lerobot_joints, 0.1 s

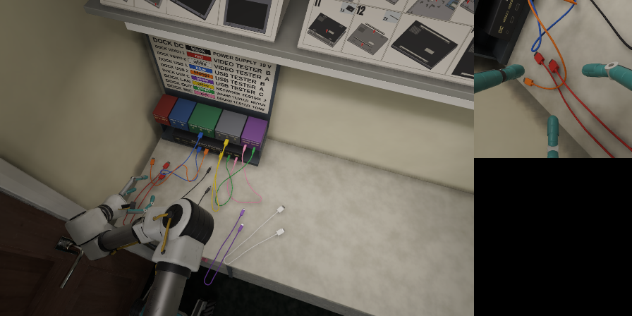R joints 89 -3 -125 111 37 -87 -47, 541 150 112, 73 -4 -69, -69 3 -73, 81, tips 0 -46 200, 41 24 200, -41 23 200. Torso joints 470. Base. Camera 300 -313 1097, 44 15 -88, 34 -94 1
{"j1.pos": 89.4, "j2.pos": -2.9, "j3.pos": -125.4, "j4.pos": 110.6, "j5.pos": 36.5, "j6.pos": -87.2, "j7.pos": -46.7, "grip.pos": 46, "thumb_x.pos": 0.0, "thumb_y.pos": -46.5, "thumb_z.pos": 199.9, "index_x.pos": 40.9, "index_y.pos": 23.6, "index_z.pos": 199.8, "middle_x.pos": -40.7, "middle_y.pos": 23.5, "middle_z.pos": 199.8, "t1.pos": 470.3, "forward.pos": 0.0, "left.pos": 0.0, "turn_left.pos": 0.0}

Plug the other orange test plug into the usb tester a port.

{"j1.pos": 84.1, "j2.pos": -7.1, "j3.pos": -129.1, "j4.pos": 102.9, "j5.pos": 33.1, "j6.pos": -89.5, "j7.pos": -42.6, "grip.pos": 34, "thumb_x.pos": 0.0, "thumb_y.pos": -34.3, "thumb_z.pos": 199.9, "index_x.pos": 30.3, "index_y.pos": 17.5, "index_z.pos": 199.8, "middle_x.pos": -30.1, "middle_y.pos": 17.5, "middle_z.pos": 199.8, "t1.pos": 470.3, "forward.pos": 0.0, "left.pos": -0.1, "turn_left.pos": 0.0}
